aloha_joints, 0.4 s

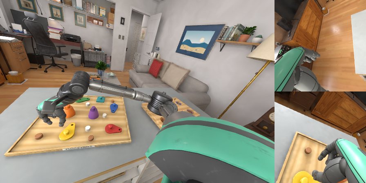R joints 77 57 -58 118 67 -69 22, 538 -135 66, 0 0 -100, 83 56 0, 15, tips 15 25 125, 15 68 125, 6 43 74, -10 40 66, -21 39 60. L joints 126 55 -53 109 89 -116 51, 448 220 385, 0 0 -100, -100 0 0, 96, tips 15 12 123, 21 -106 124, 4 -106 125, -13 -107 122, -28 -104 102. Torso joints 150. Base. Head -55 20. Camera 179 -76 415, 43 -77 -47, -79 -57 21
[2.207, 0.956, -0.929, 1.898, 1.552, -2.017, 0.888, 1.00, 0.015, 0.012, 0.123, 0.021, -0.106, 0.124, 0.004, -0.106, 0.125, -0.013, -0.107, 0.122, -0.028, -0.104, 0.102, 1.344, 1.003, -1.006, 2.068, 1.174, -1.213, 0.392, 0.16, 0.015, 0.025, 0.125, 0.015, 0.068, 0.125, 0.006, 0.043, 0.074, -0.010, 0.040, 0.066, -0.021, 0.039, 0.060, 0.150, 0.000, 0.000, 0.000, -0.964, 0.354]

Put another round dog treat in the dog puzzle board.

[2.207, 0.955, -0.929, 1.899, 1.553, -2.017, 0.890, 1.00, 0.015, 0.012, 0.123, 0.021, -0.106, 0.124, 0.004, -0.106, 0.125, -0.013, -0.107, 0.122, -0.028, -0.104, 0.102, 1.368, 0.805, -1.068, 1.960, 1.030, -1.252, 0.479, 0.16, 0.015, 0.026, 0.125, 0.015, 0.068, 0.125, 0.006, 0.043, 0.074, -0.010, 0.040, 0.066, -0.021, 0.039, 0.060, 0.150, 0.000, 0.000, 0.000, -0.963, 0.354]
